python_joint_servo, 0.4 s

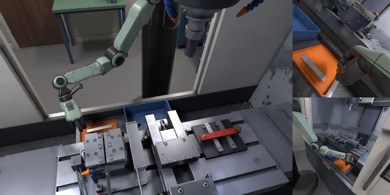R joints 27 35 59 43 -87 -80, 694 -148 848, 8 10 -99, 59 80 12, 22, tips 20 34 148, 31 74 150, 8 75 150, -13 52 67. Torso joints 669. Base. Camera 1119 414 1730, -64 -26 -73, -39 92 2
arm.servo_j([0.478, 0.613, 1.033, 0.757, -1.511, -1.404])
arm.gripper.move(0.022)
arm.move_thumb(0.020, 0.034, 0.148)
arm.move_index(0.031, 0.074, 0.150)
arm.move_middle(0.008, 0.075, 0.150)
arm.move_ring(-0.013, 0.052, 0.067)
torso.move(0.669)
base.move(0.000, 0.000, 0.000)

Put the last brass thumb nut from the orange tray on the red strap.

arm.servo_j([0.472, 0.588, 1.094, 0.758, -1.530, -1.383])
arm.gripper.move(0.007)
arm.move_thumb(0.021, 0.044, 0.145)
arm.move_index(0.030, 0.068, 0.148)
arm.move_middle(0.008, 0.071, 0.148)
